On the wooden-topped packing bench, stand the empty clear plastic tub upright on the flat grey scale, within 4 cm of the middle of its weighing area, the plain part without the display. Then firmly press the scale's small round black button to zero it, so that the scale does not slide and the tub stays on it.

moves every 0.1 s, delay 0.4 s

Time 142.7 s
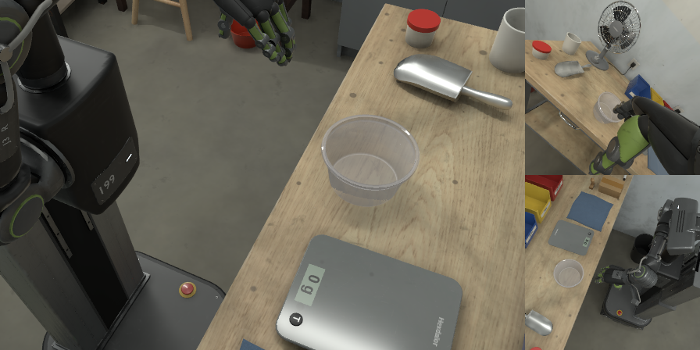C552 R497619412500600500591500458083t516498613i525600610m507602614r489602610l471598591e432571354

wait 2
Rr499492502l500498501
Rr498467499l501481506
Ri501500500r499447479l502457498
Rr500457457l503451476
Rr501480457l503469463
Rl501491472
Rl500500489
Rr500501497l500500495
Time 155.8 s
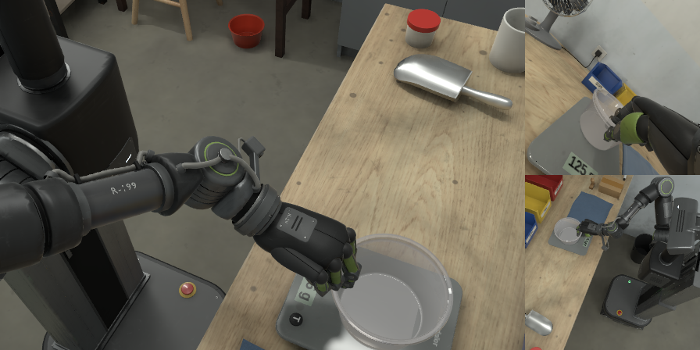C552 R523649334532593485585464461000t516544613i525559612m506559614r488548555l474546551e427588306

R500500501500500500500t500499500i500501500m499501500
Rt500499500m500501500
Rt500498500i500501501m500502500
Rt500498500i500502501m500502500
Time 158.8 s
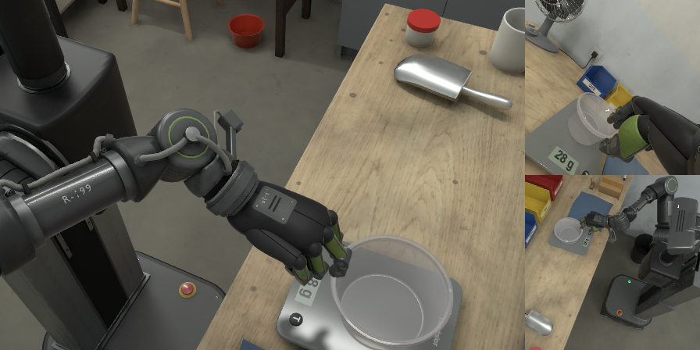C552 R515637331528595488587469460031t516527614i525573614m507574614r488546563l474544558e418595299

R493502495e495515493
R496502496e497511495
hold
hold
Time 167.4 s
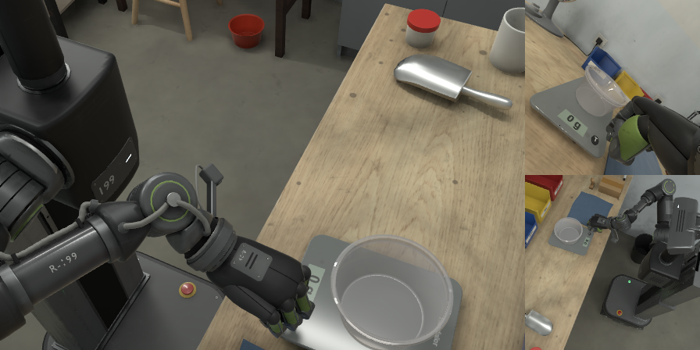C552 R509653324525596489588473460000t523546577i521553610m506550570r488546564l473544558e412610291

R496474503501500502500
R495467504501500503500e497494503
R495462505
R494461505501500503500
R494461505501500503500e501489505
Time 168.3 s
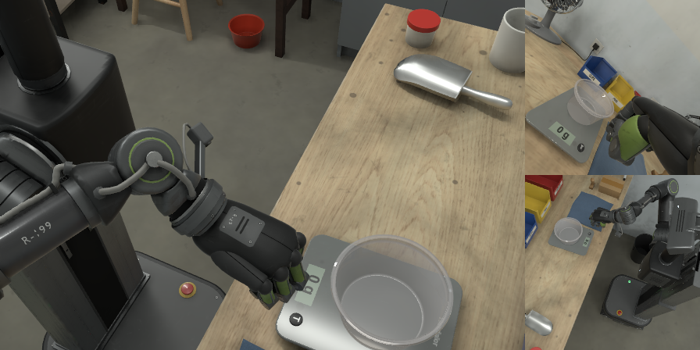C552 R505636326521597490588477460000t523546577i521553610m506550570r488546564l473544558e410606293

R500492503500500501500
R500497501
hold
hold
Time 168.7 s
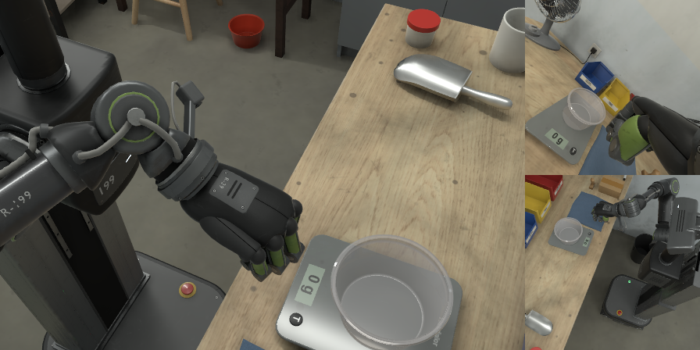C552 R504623327518598492589480459000t523546577i521553610m506550570r488546564l473544558e411602294

hold
Rt500501501i500502501m500500501
Rt499498511i499509502m500500510r500498504l500500501
Rt496482530i499529503m499508528r500499524l501498511
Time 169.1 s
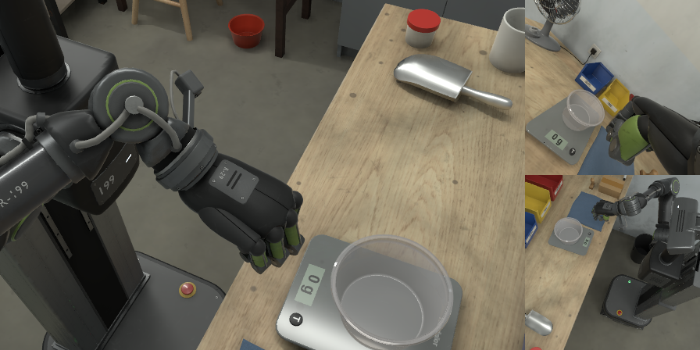C552 R503621328518598492589481459000t523546577i521553610m506550570r488546564l473544558e411601295

Rt494461534i502539501m499531540r499518543l499509531
Rt495456523i503533499m500545532r498545541l496535536
Rt497469508i504518498m501538515r499552521l496551521
Rt499484500i504512497m502522502r502538502l497543502
Ri502507498m501512499r502518497l501523494
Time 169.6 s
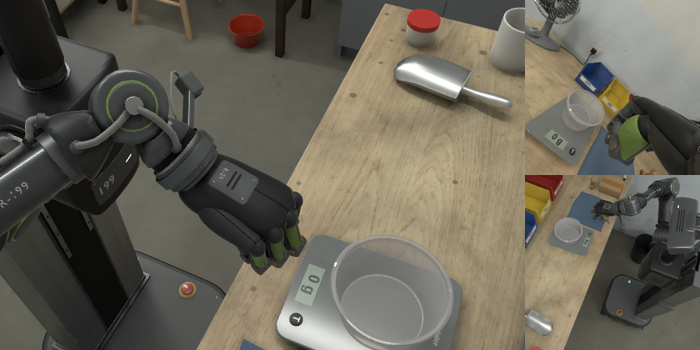C552 R503621328518598492589481459000t521543590i520563612m506550584r488543572l473542561e411601295

Rr502507498l502509496
Rt500498500r501503499
hold
hold
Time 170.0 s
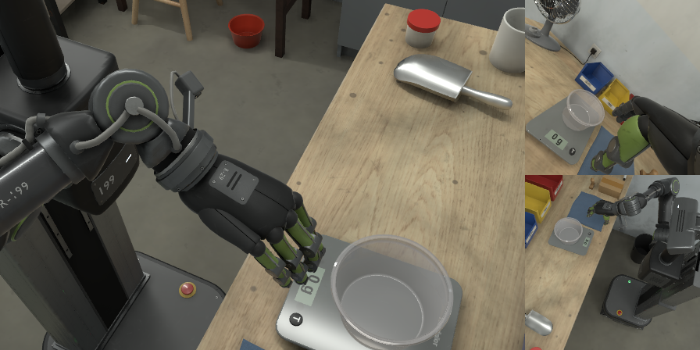C552 R503621328518598492589481459075t516503614i523594612m506593616r486590613l469582597e411601295

hold
hold
hold
hold
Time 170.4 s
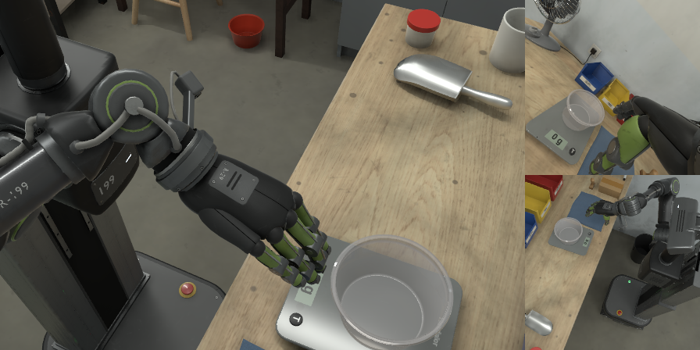C552 R503621328518598492589481459083t516498613i525600610m506602615r489602610l471597591e411601295

hold
hold
hold
hold
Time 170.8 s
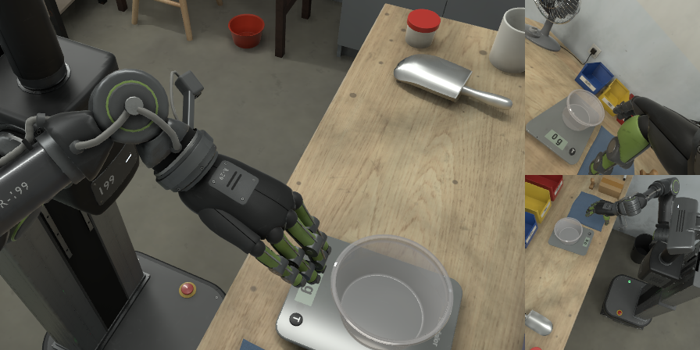C552 R503621328518598492589481459083t516498613i525600610m506602615r489602610l471597591e411601295

hold
hold
hold
hold
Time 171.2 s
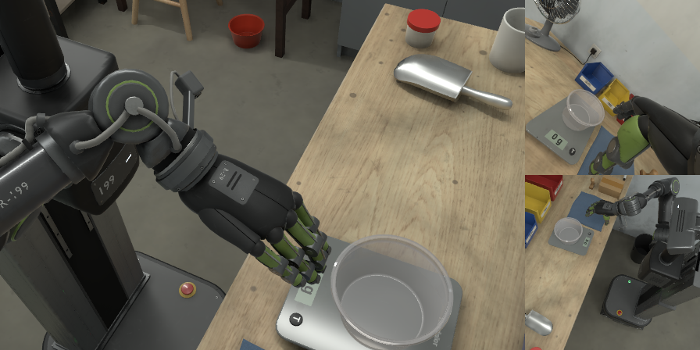C552 R503621328518598492589481459083t516498613i525600610m506602615r489602610l471597591e411601295

done
